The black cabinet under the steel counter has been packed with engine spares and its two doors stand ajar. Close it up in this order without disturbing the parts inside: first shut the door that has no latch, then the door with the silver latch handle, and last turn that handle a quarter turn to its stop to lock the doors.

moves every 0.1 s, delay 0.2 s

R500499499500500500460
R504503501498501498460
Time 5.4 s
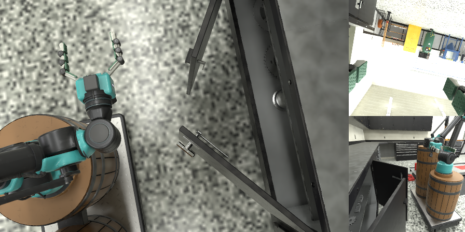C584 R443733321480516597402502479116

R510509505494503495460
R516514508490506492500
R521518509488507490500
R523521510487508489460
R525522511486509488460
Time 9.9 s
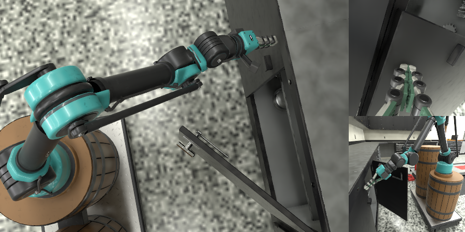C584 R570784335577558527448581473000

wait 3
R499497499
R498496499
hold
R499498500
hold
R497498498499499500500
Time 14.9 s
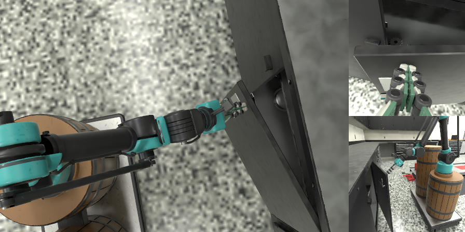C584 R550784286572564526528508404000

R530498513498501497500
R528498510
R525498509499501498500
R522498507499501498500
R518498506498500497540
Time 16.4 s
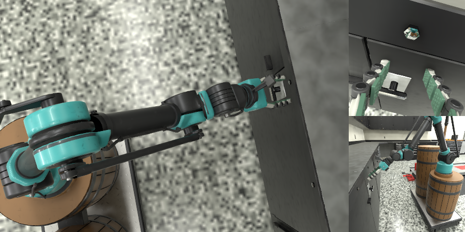C584 R577784297578560520525500403073

hold
R490506499500501500500
R481515499500502501500
R481527502500503501500
R487537504500503501500
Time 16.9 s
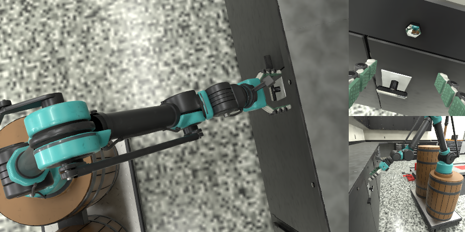C584 R575786297578560519524500403094

R494538506500502502500
R500532506499502502500
R506523505
R511516504500501501460
R514511502
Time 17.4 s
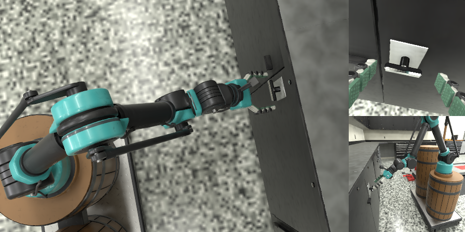C584 R571804300578561516520500402094

R513508502
R508504501
hold
hold
R500498499494500499500
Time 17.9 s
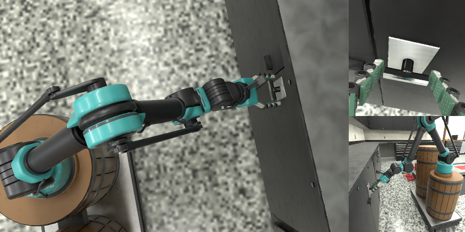C584 R577810301577562515519500402069

R500498499488500498500
R500498499484500497500
R500498499481500496500
R501498499481500496500
R501498499481500496500
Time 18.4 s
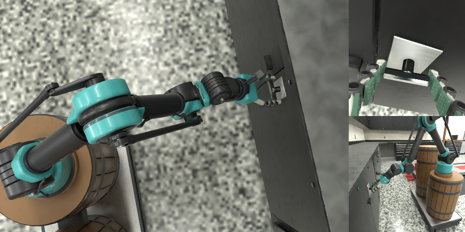C584 R577810301579561504519481404069

R501498499481500496500
R502498499481500496500
R502497499481500496500
R502497499481499496500
R502497499480499496500
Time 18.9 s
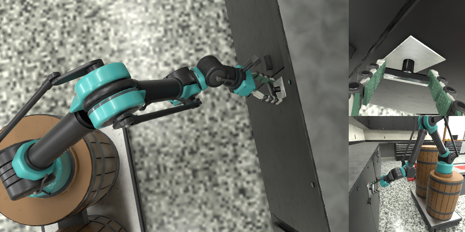C584 R577810301583553483516448416069

R502497499480499496500
R502497499481499496500
R502497499481499496500
R502497498480499496500
R502497498480499496500
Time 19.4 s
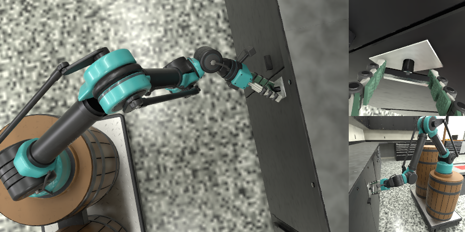C584 R577810301587536466511419443069

R502497498481500496500
R502497498481500496500
R502497498480500496500
R502497498480500496500
R502496498481500496500
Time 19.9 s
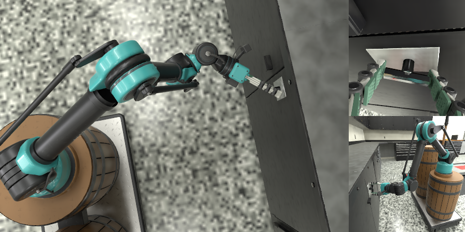C584 R577810301589518457506404472069

R502496498483500497500
R502496498486500497500
R502496499490500498500
R502496499494500499500
hold
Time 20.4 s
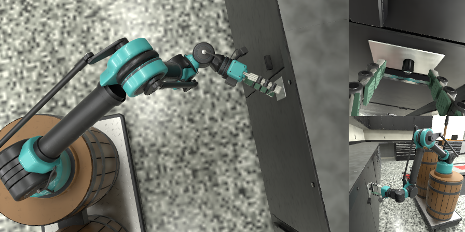C584 R577810301589500455500400500069

hold
R502496498496499499525
hold
hold
hold
